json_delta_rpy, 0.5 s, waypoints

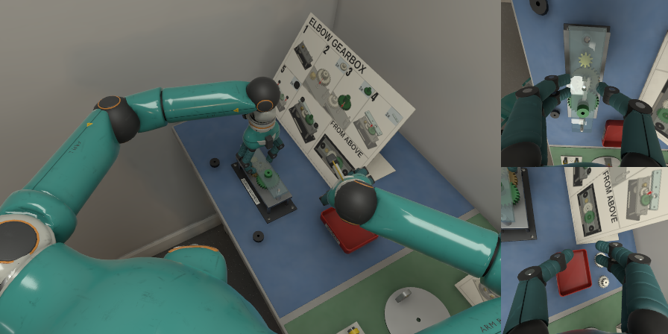R 490 -173 154, 64 10 -76, 60 -67 43, 32, tips 0 -25 146, 12 24 147, -12 24 146. L 525 41 93, 0 1 -100, 76 -65 -1, 34, tips 0 26 145, 12 -26 146, -12 -26 146. Base. Camera -32 -160 895, 54 22 -81, 37 -93 -1

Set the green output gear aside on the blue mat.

{"right": {"position": {"x": -0.3, "y": -0.9, "z": -0.2}, "grip": 0.25, "thumb": {"thumb_x": 0.0, "thumb_y": 0.3, "thumb_z": -0.4}, "index": {"index_x": 0.0, "index_y": -0.1, "index_z": 0.0}, "middle": {"middle_x": 0.0, "middle_y": -0.3, "middle_z": -0.1}}, "left": {"position": {"x": 0.0, "y": 0.0, "z": 35.0}, "rotation": {"roll": -0.2, "pitch": -0.1, "yaw": -0.3}, "grip": 0.16, "thumb": {"thumb_x": 0.0, "thumb_y": -21.2, "thumb_z": -8.1}, "index": {"index_x": 0.0, "index_y": 16.3, "index_z": -5.0}, "middle": {"middle_x": 0.0, "middle_y": 16.4, "middle_z": -5.0}}, "base": {"forward": -0.2, "left": 0.2, "turn_left": 0.0}}
